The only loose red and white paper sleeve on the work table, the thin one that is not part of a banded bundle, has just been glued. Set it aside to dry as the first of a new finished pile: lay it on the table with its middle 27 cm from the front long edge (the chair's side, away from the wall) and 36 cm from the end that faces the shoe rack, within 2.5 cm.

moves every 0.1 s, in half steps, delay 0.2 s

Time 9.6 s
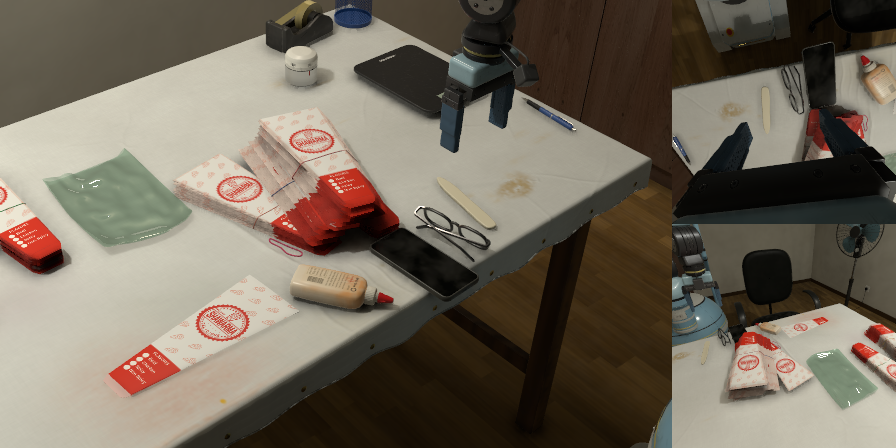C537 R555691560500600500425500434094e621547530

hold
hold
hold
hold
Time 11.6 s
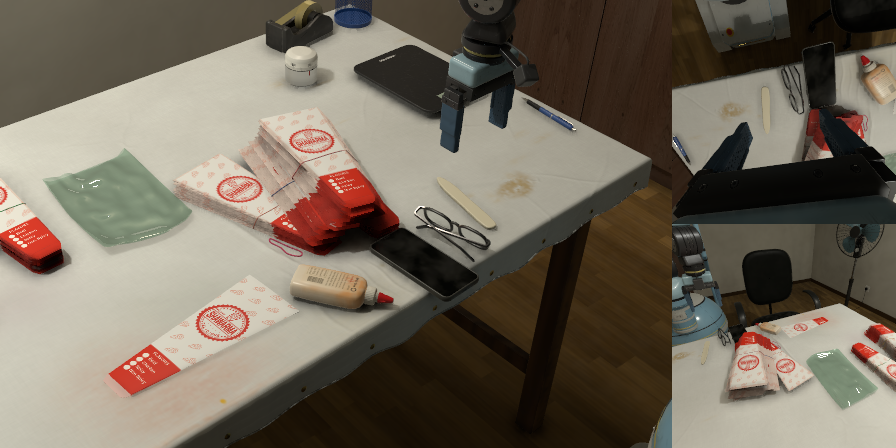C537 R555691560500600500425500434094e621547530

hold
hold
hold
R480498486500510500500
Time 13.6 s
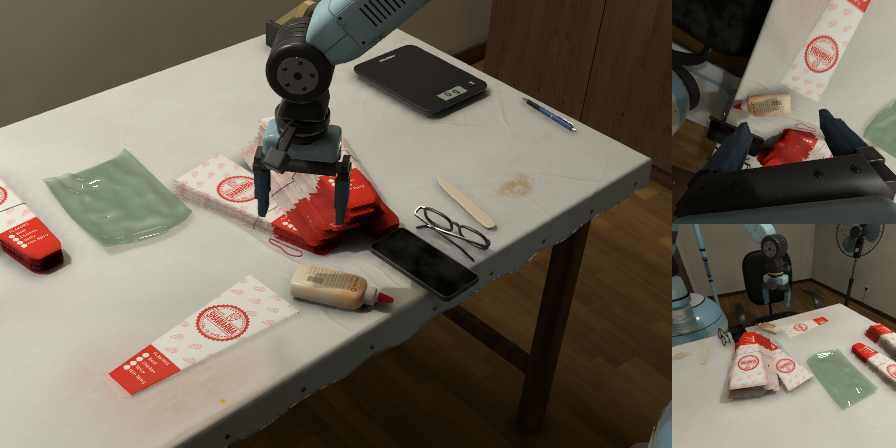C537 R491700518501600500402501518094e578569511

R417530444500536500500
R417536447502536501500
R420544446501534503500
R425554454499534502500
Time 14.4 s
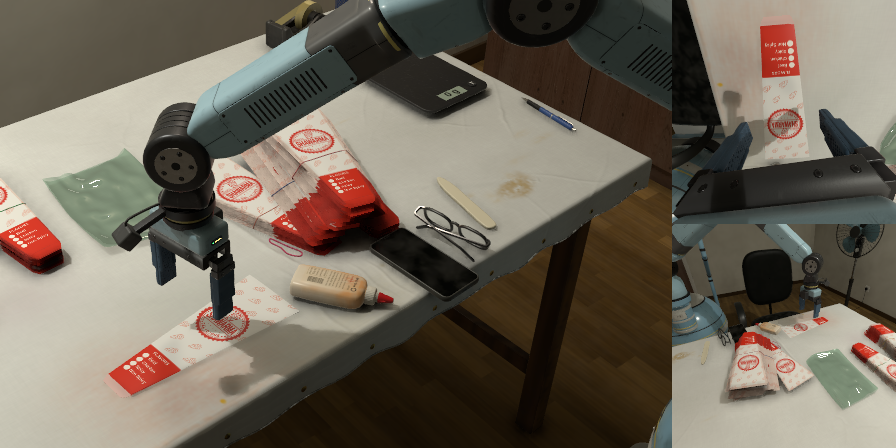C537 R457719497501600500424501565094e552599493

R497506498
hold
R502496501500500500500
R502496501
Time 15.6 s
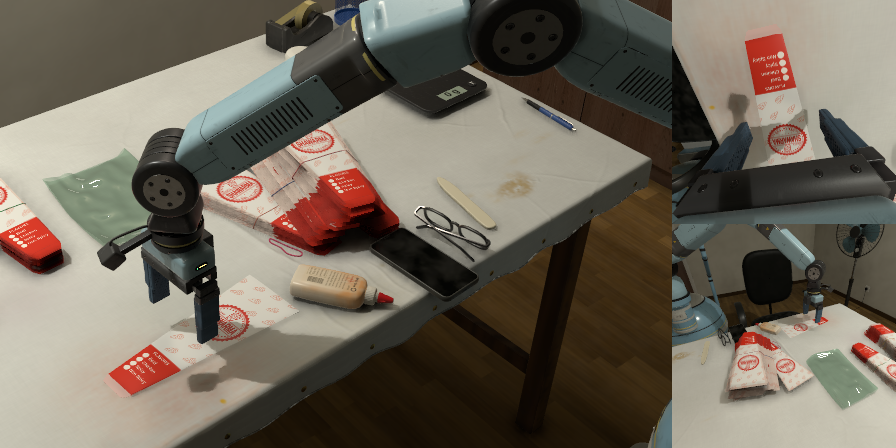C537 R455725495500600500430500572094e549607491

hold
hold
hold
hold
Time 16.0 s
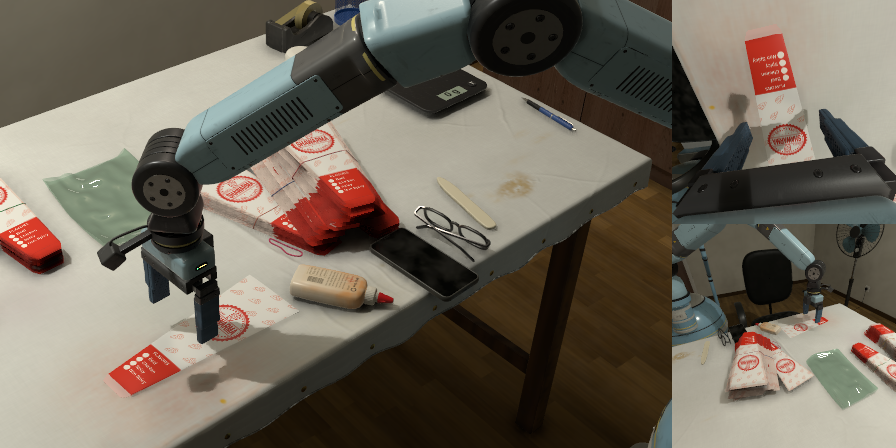C537 R455725495500600500430500572094e549607491

hold
hold
hold
hold
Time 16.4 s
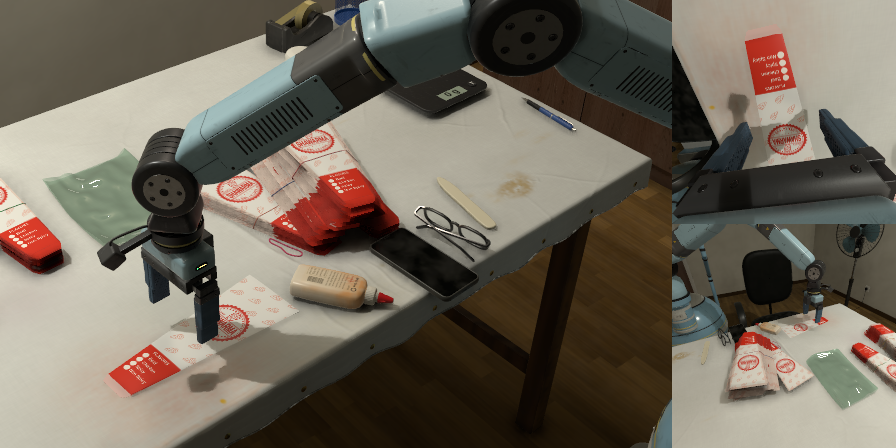C537 R455725495500600500430500572094e549607491

hold
hold
hold
hold
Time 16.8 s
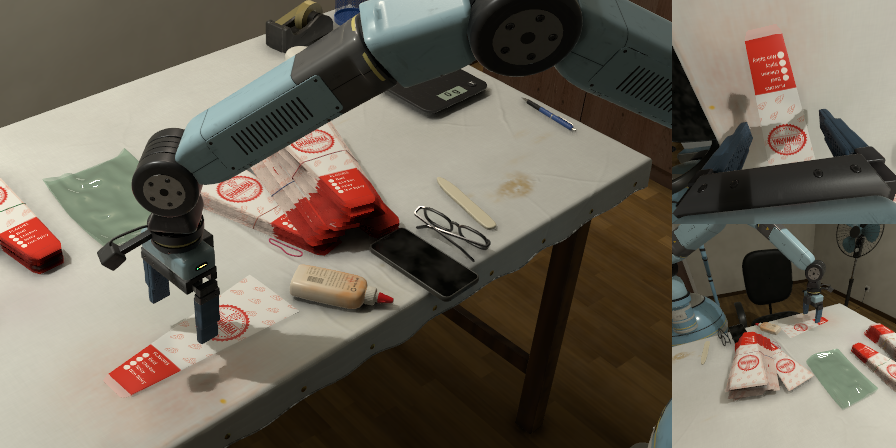C537 R455725495500600500430500572094e549607491

hold
hold
hold
hold
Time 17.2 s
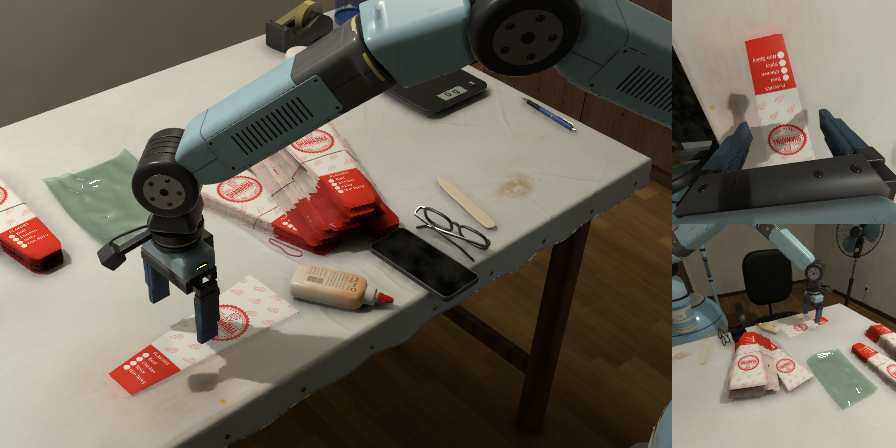C537 R455725495500600500430500572094e549607491

hold
hold
hold
hold
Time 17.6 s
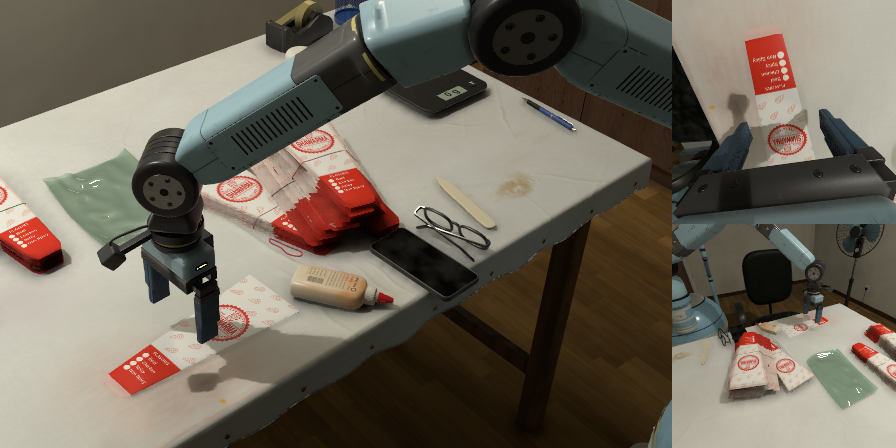C537 R455725495500600500430500572094e549607491

hold
hold
hold
hold
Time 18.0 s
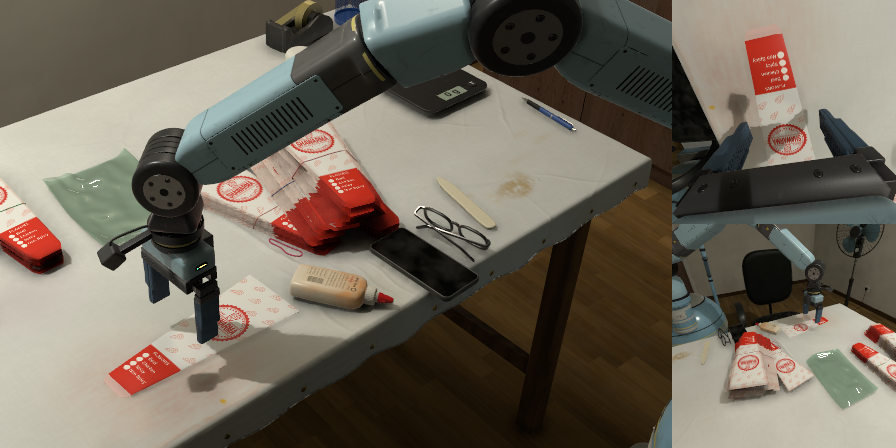C537 R455725495500600500430500572094e549607491

hold
hold
hold
hold
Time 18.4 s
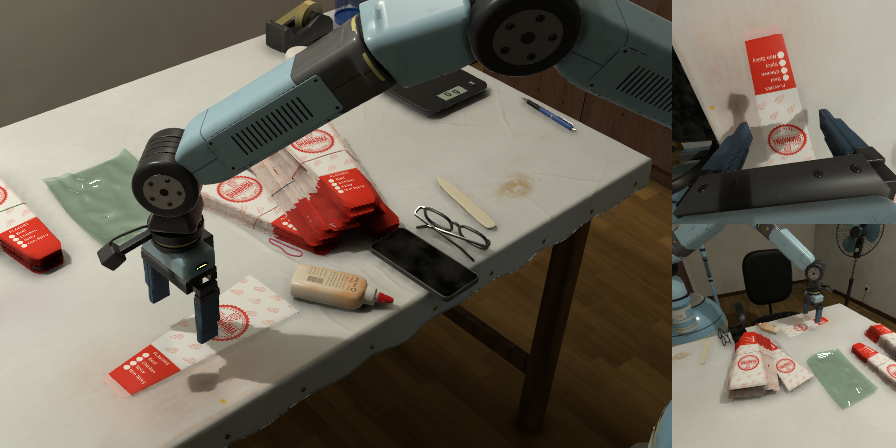C537 R455725495500600500430500572094e549607491

hold
hold
hold
hold
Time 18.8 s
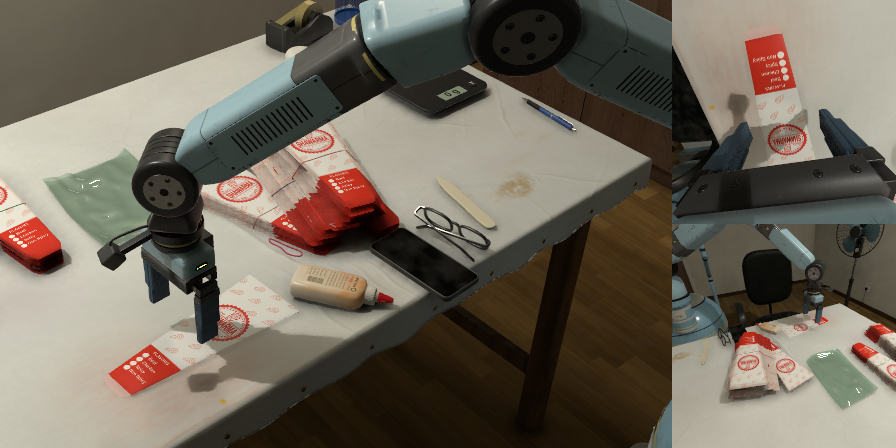C537 R455725495500600500430500572094e549607491

hold
hold
hold
hold
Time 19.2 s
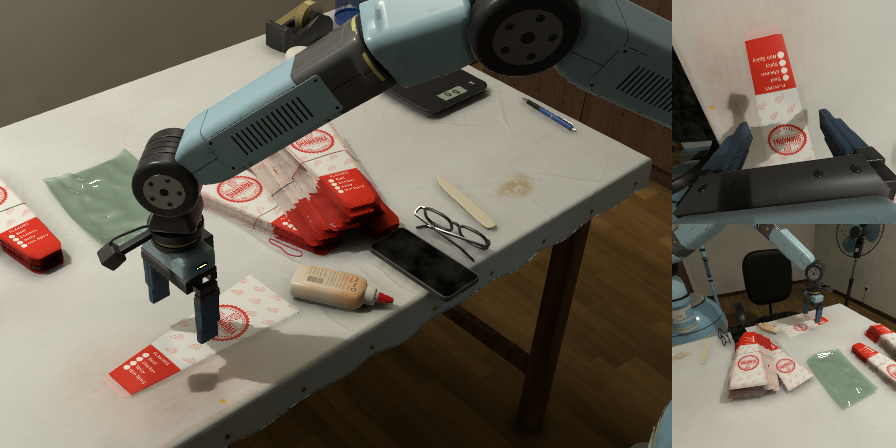C537 R455725495500600500430500572094e549607491

R504522493
R507546488
R506550490
R502536497
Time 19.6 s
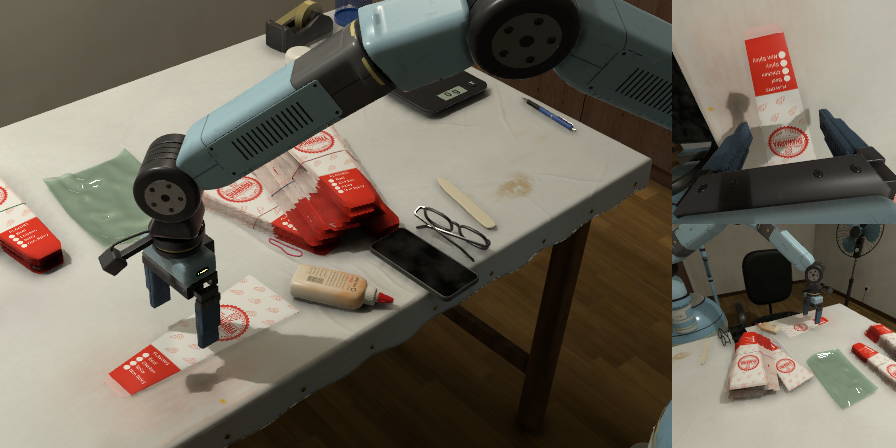C537 R455729495500600500430500572094e548607490

R501524498
R500512500
R500504500
R500504500500500500466
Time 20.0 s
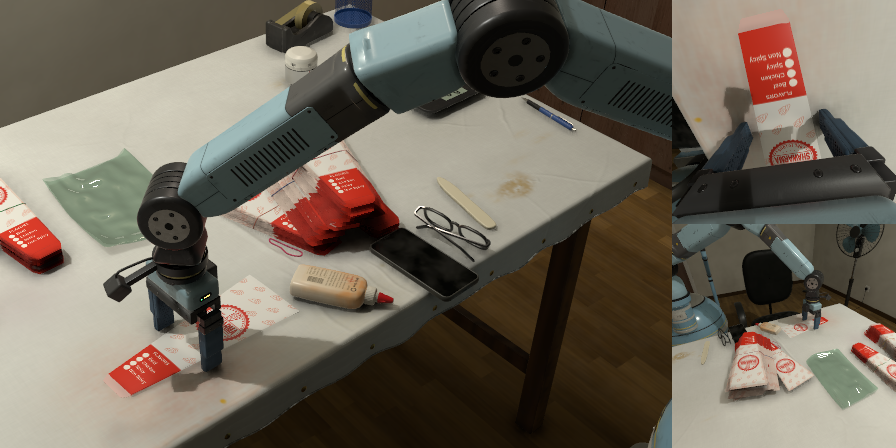C537 R456736494500600500430500572094e546612489

hold
hold
hold
hold
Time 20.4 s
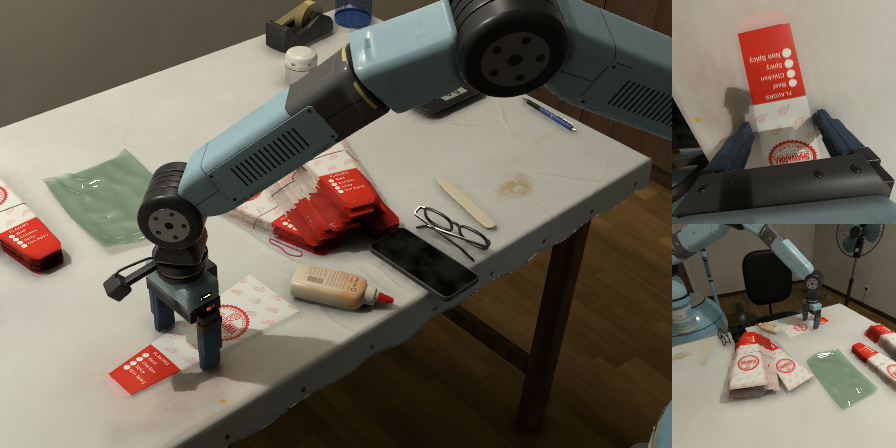C537 R456736494500600500430500572085e546612490

hold
hold
hold
R501502498
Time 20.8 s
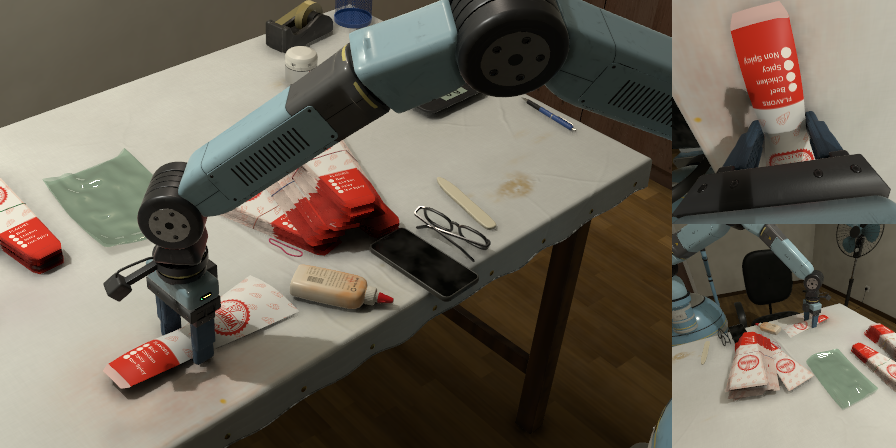C537 R456736494500600500430500572060e546612489

R501486498
R501466498
R500446500
R500444500
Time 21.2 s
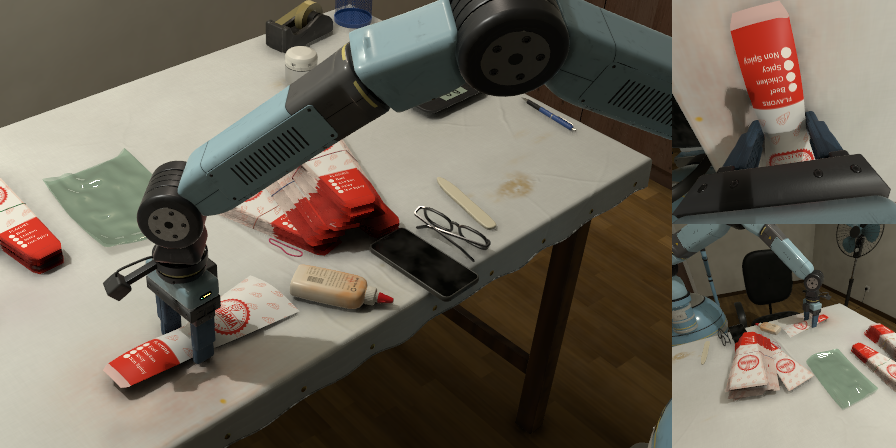C537 R456735494500600500430500572060e546612489

R500464500
R500484500
hold
hold
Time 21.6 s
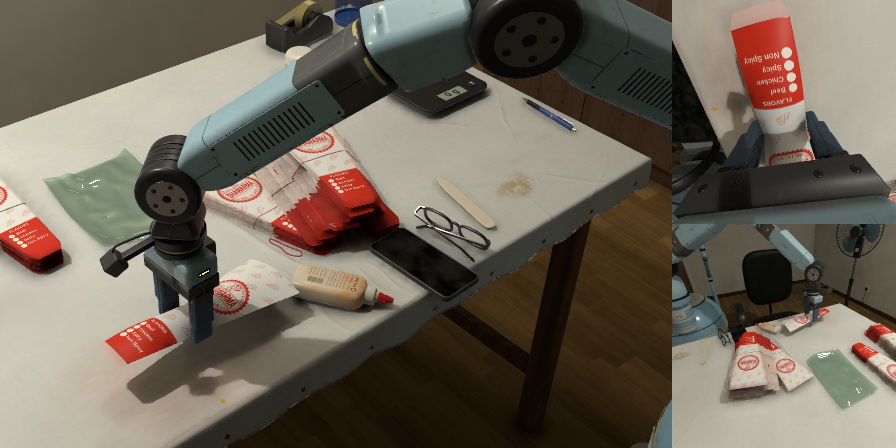C537 R456726494500600500430500572060e549607490

hold
hold
R501494498
R501492498
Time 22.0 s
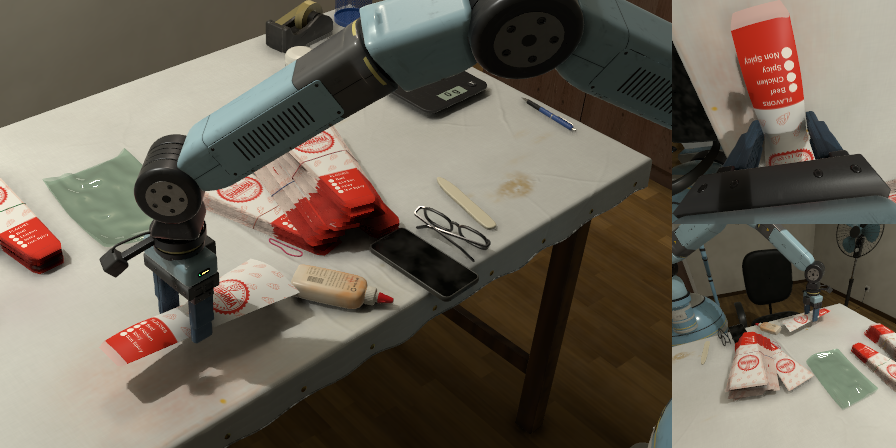C537 R456726494500600500430500572060e549607490

hold
hold
hold
hold
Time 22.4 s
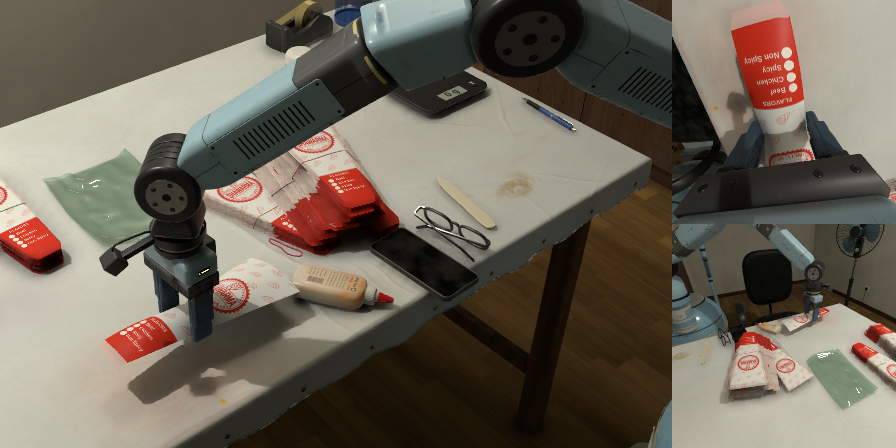C537 R456726494500600500430500572060e549606490

hold
hold
hold
hold
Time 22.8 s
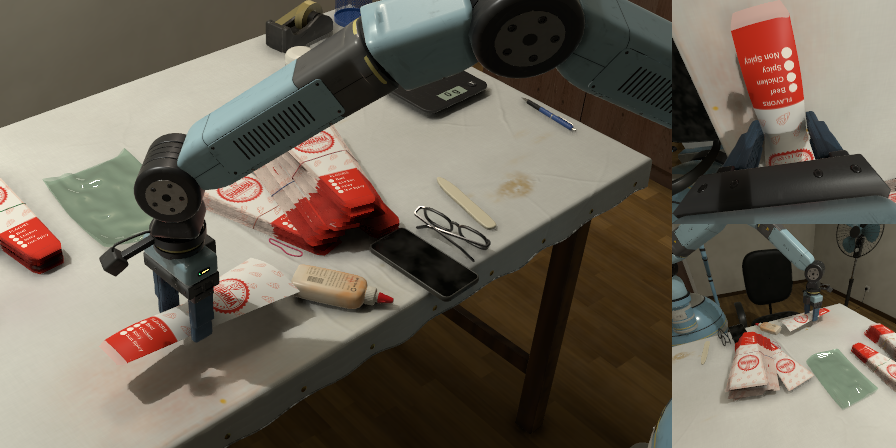C537 R456726494500600500430500572060e549606490

hold
hold
hold
hold
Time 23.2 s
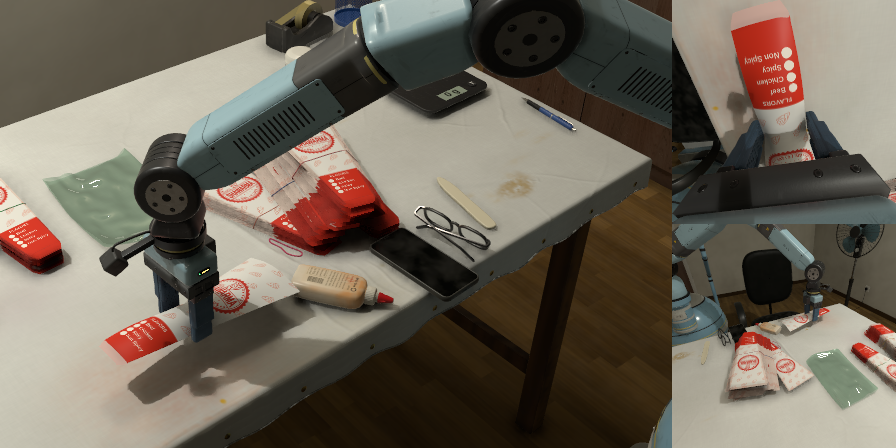C537 R456726494500600500430500572060e549606490

hold
R481490524500502500500
R461486551500504500500
R445492574500504500500
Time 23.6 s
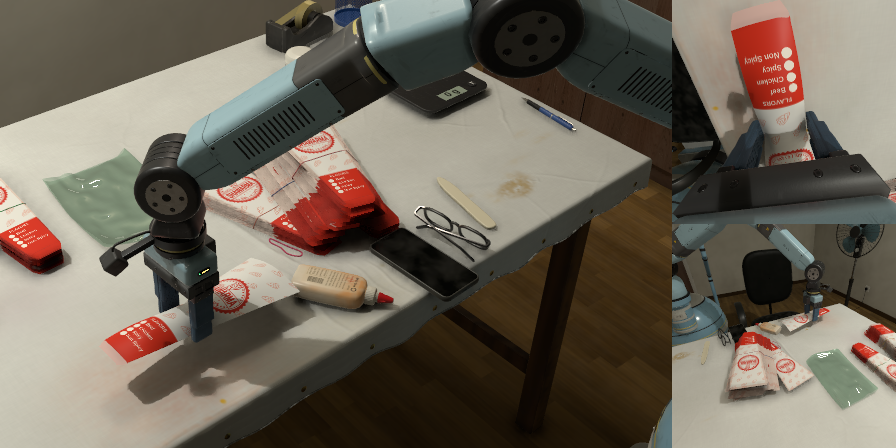C537 R455726494500600500430500572060e549606490

R440500579500504500500
R437516584500504500500
R441530577499504502500
R457544558
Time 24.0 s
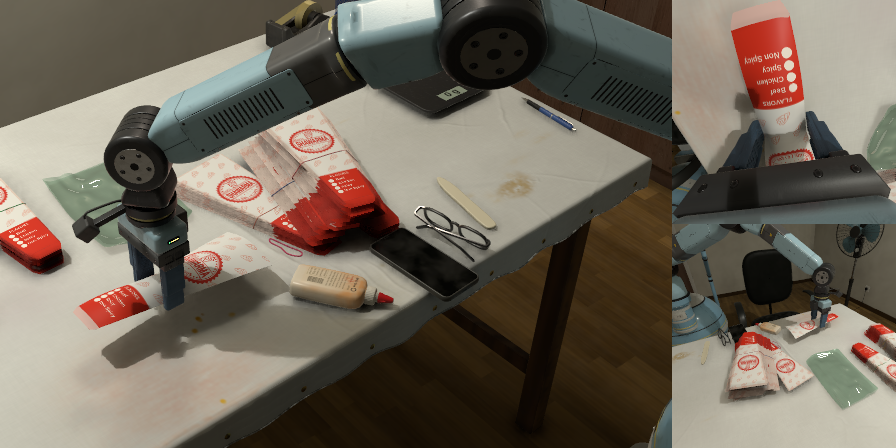C537 R443725510501600500433500574060e543615498

R475546534
R488532512
R495512504
hold
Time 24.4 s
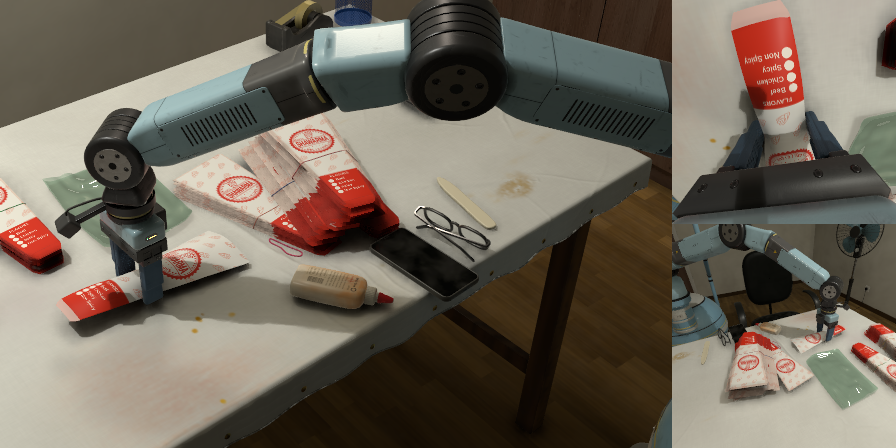C537 R435735521500600500434501575060e537631507

R501498498
hold
hold
hold
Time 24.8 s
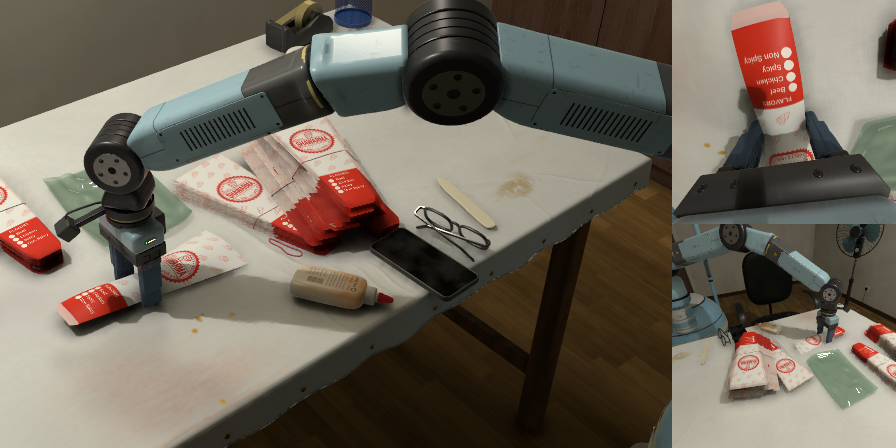C537 R435736521500600500434500575060e536633508

hold
hold
hold
hold
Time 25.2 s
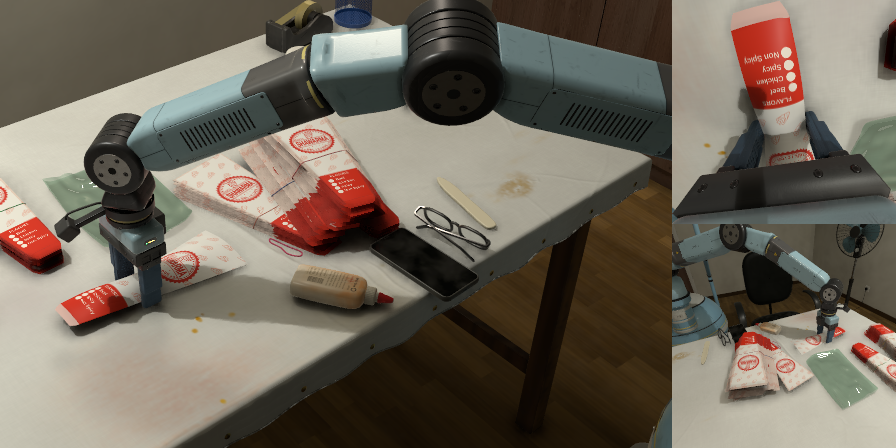C537 R435736521500600500434500575060e536632507

hold
hold
hold
hold
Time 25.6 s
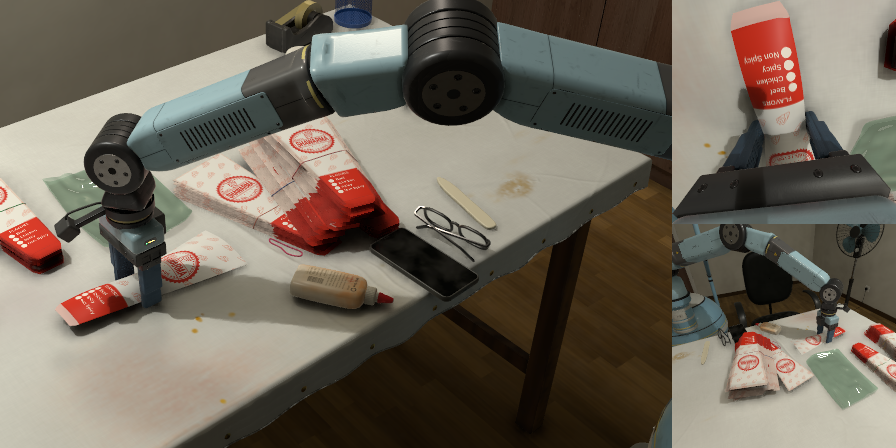C537 R435736521500600500434500575060e536632507

hold
R502496501500500500534
hold
hold
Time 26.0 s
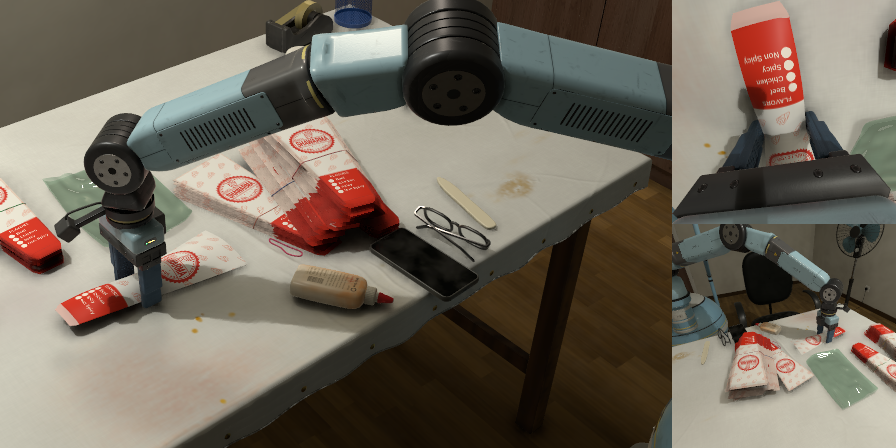C537 R435736521500600500434500575060e536632507

hold
hold
hold
hold
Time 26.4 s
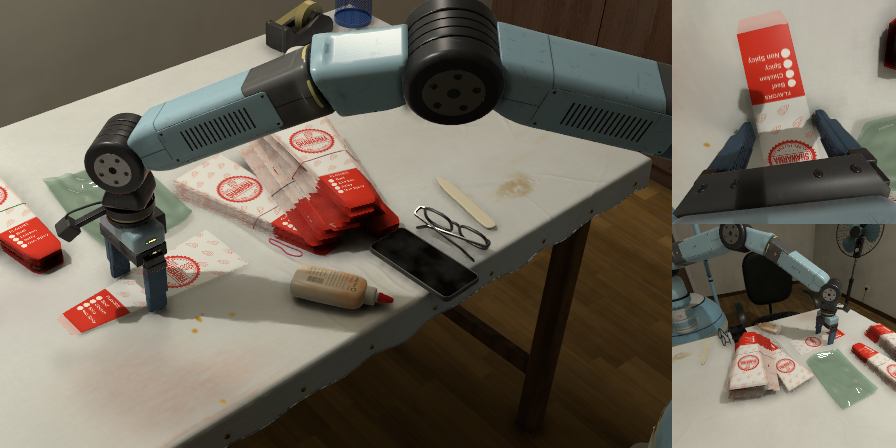C537 R435736521500600500434500575089e536632508

R501474498
R499446497
R499414497
R500396500
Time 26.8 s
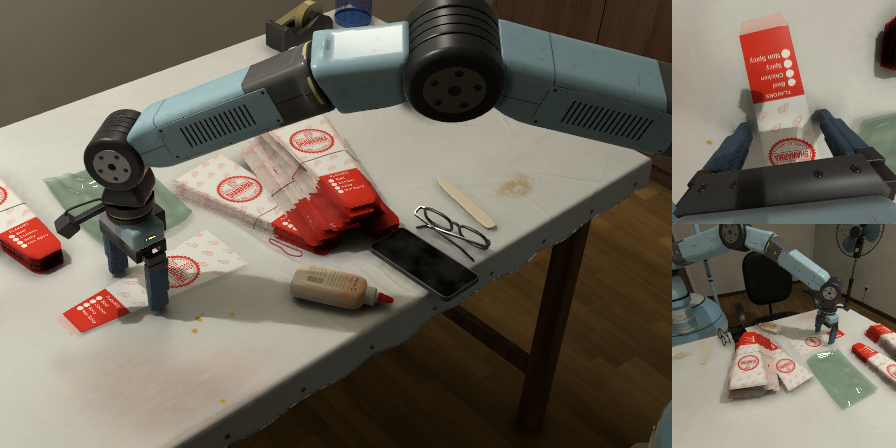C537 R435733521500600500434500575094e536631507

R502388501
R503398499
R501428498
R500468500
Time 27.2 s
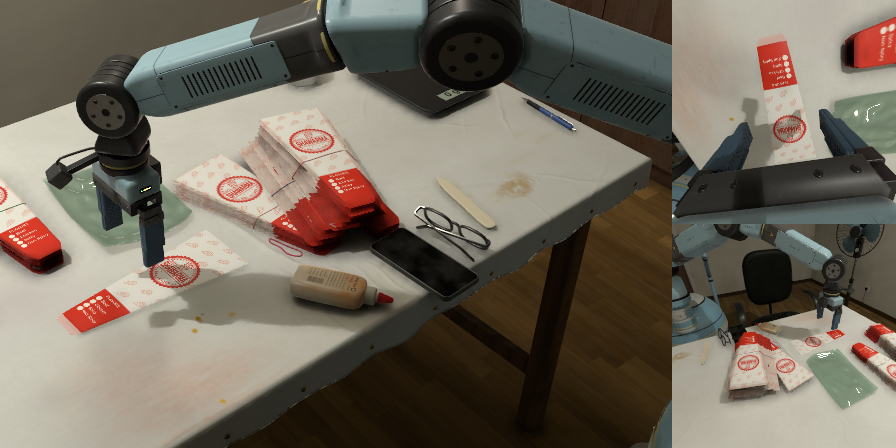C537 R435712521500600500434500575094e540621507

hold
hold
hold
hold
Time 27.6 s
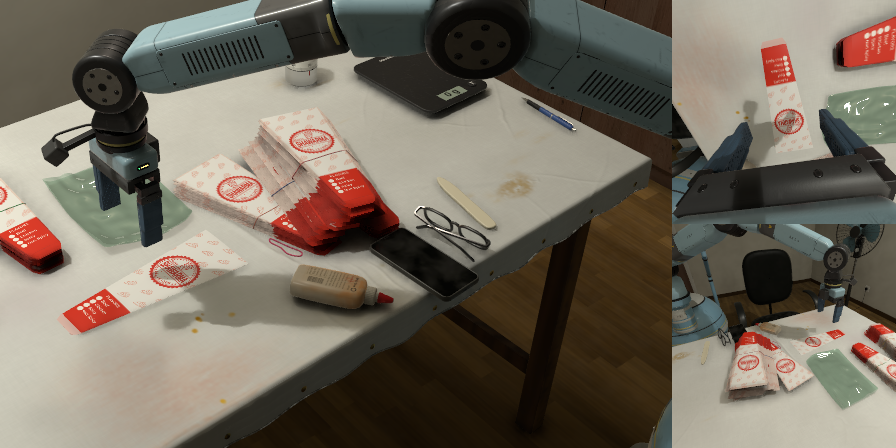C537 R435706521500600500434500575094e541617507

hold
hold
hold
hold
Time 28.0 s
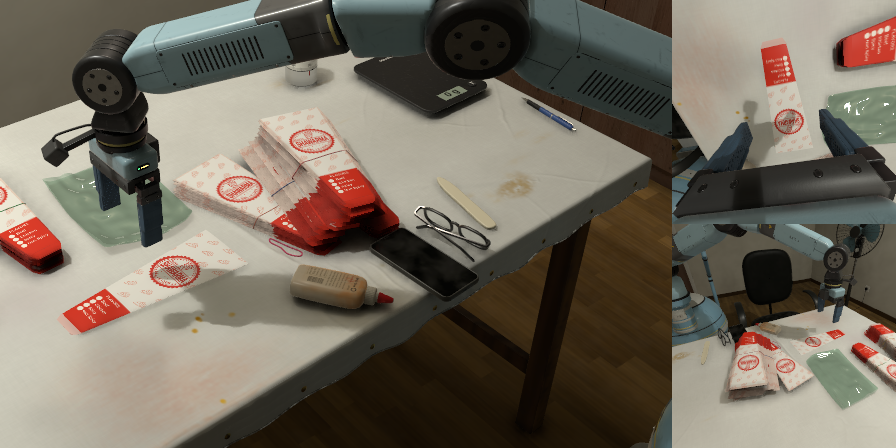C537 R435706521500600500434500575094e541617507

hold
hold
hold
hold
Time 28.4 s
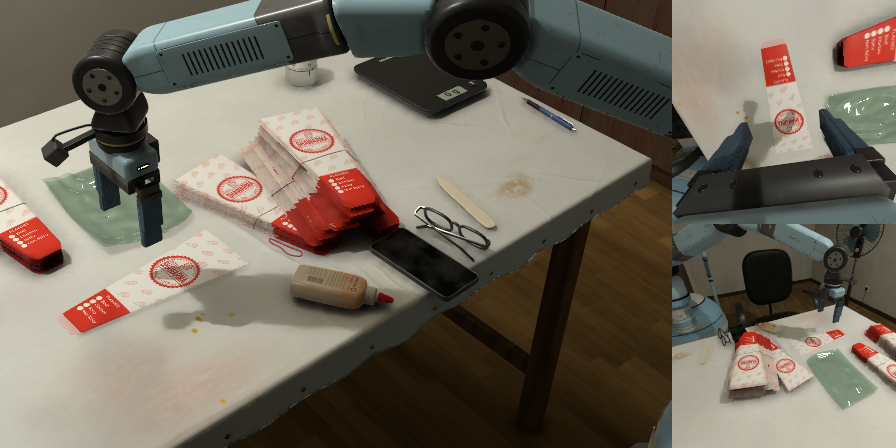C537 R435706521500600500434500575094e541617507

hold
hold
hold
hold
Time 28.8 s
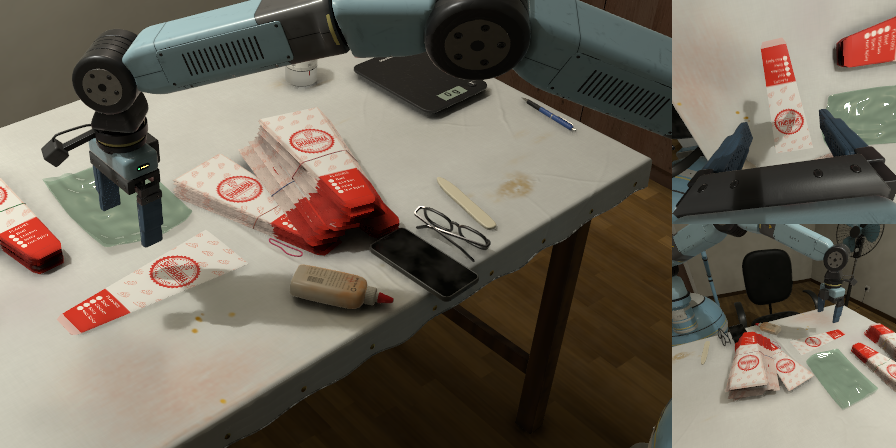C537 R435706521500600500434500575094e541617507

hold
hold
hold
hold
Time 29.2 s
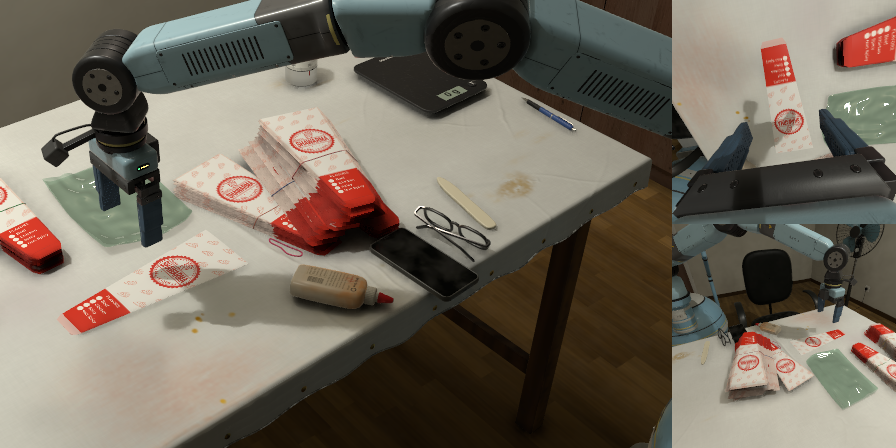C537 R435706521500600500434500575094e541617507

hold
hold
hold
hold
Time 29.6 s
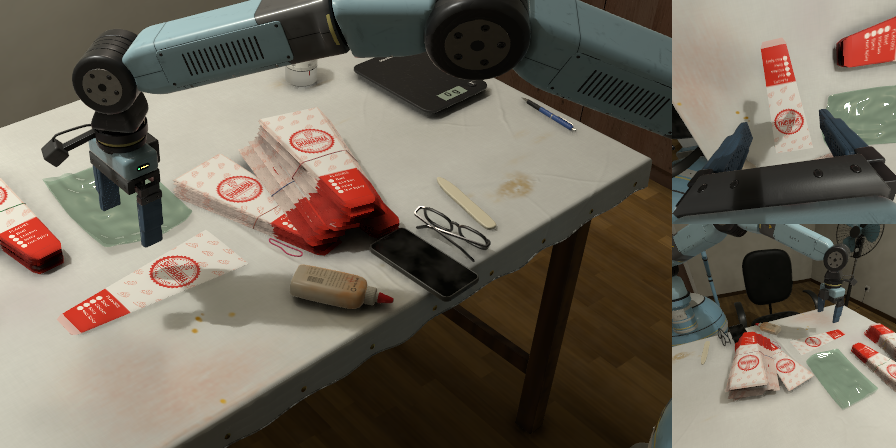C537 R435706521500600500434500575094e541617507

hold
hold
hold
hold
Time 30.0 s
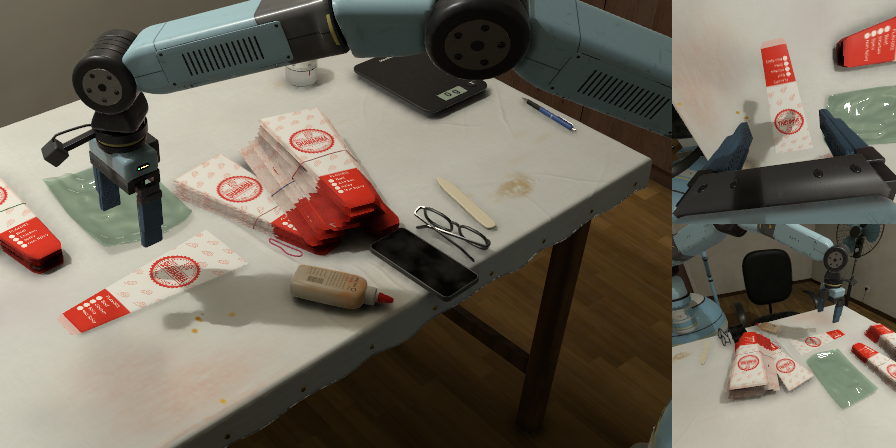C537 R435706521500600500434500575094e541617507

hold
hold
hold
hold
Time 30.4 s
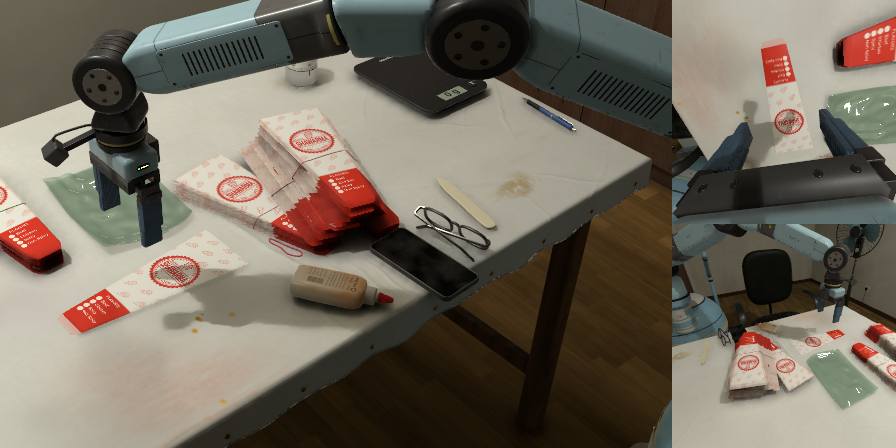C537 R435706521500600500434500575094e541617507

hold
hold
hold
hold
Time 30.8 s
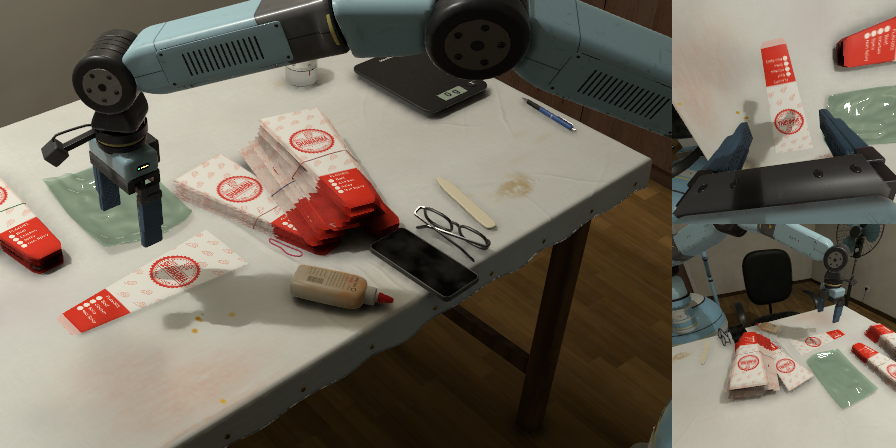C537 R435706521500600500434500575094e541617507

hold
hold
hold
hold
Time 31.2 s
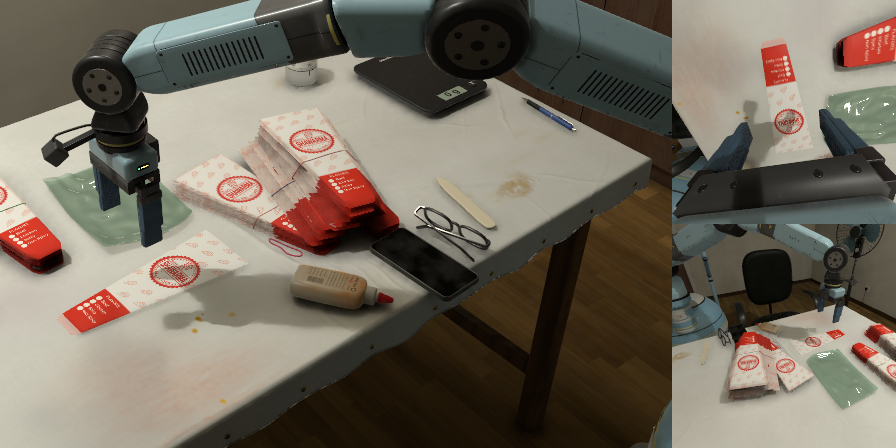C537 R435706521500600500434500575094e541617507

hold
hold
hold
hold
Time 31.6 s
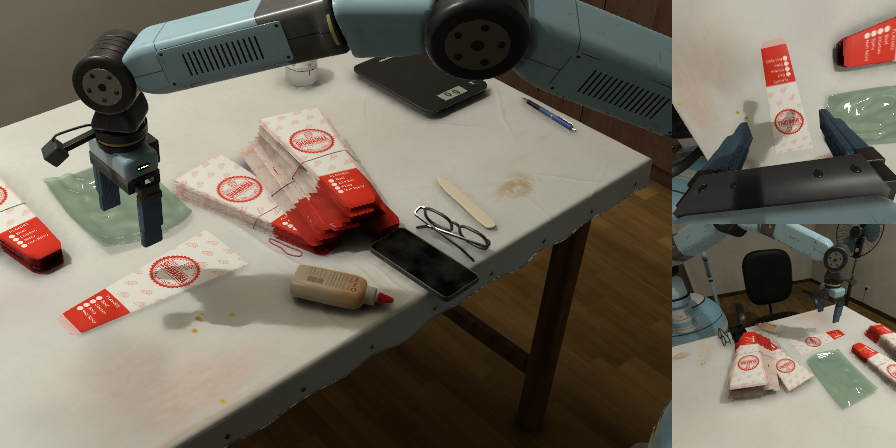C537 R435706521500600500434500575094e541617507

hold
hold
hold
hold
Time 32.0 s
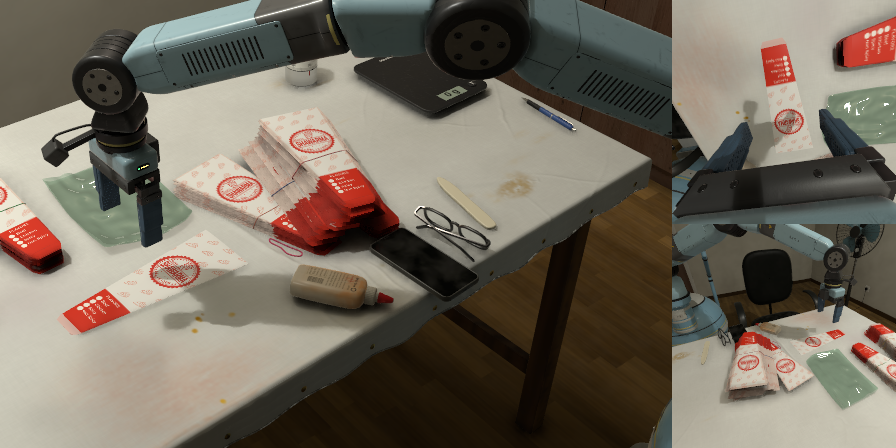C537 R435706521500600500434500575094e541617507

hold
hold
hold
hold
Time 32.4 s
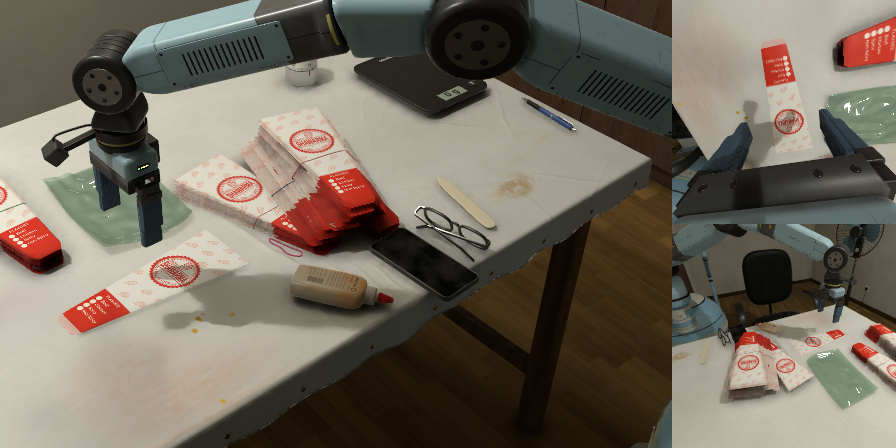C537 R435706521500600500434500575094e541617507

hold
hold
hold
hold
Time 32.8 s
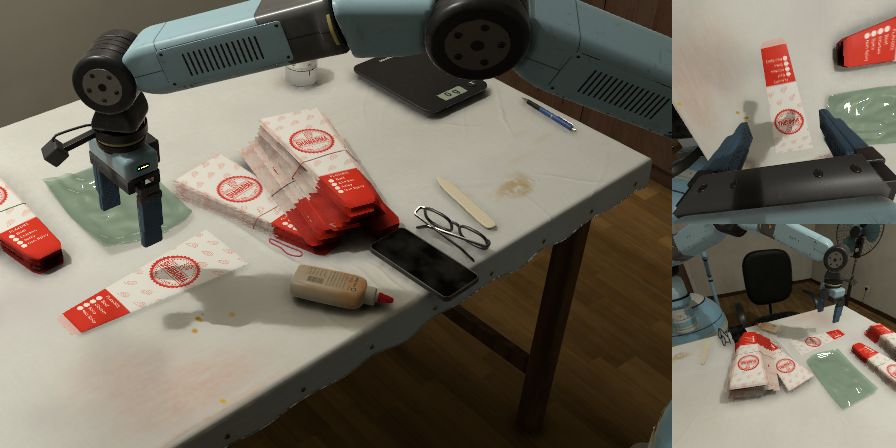C537 R435706521500600500434500575094e541617507

hold
hold
hold
hold
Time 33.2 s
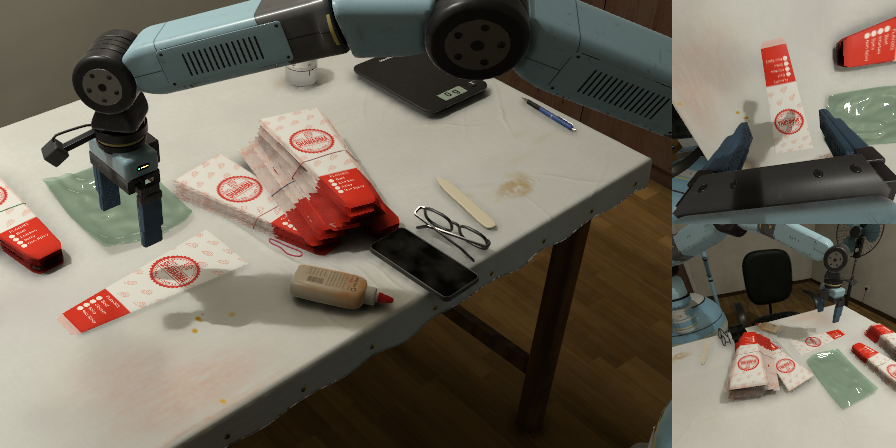C537 R435706521500600500434500575094e541617507

done
